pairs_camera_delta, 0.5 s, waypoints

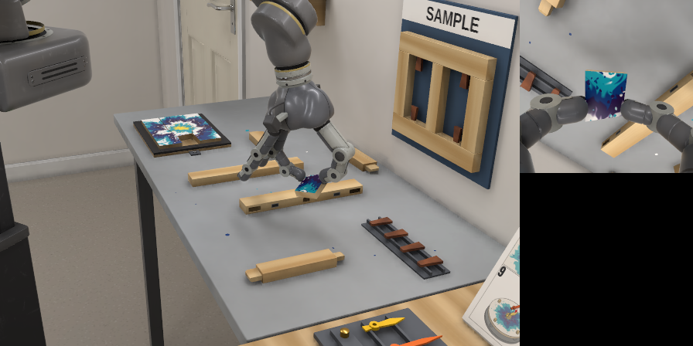R 91 10 1081, 19 91 37, -81 -7 59, 31, tips 0 -30 159, 30 125 157, 0 24 161, -30 126 155. Base. Camera 1355, 0 -92 -40

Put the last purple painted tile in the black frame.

position x=-107 y=-74 z=+145 rotation rx=+3.9 ry=-20.3 rz=-14.2 grip=-15 thumb thumb_x=+0 thumb_y=+11 thumb_z=-6 index index_x=+0 index_y=+2 index_z=-1 middle middle_x=+0 middle_y=-18 middle_z=-9 ring ring_x=+0 ring_y=+1 ring_z=+0 | base forward=+0 left=+0 turn_left=+0.0
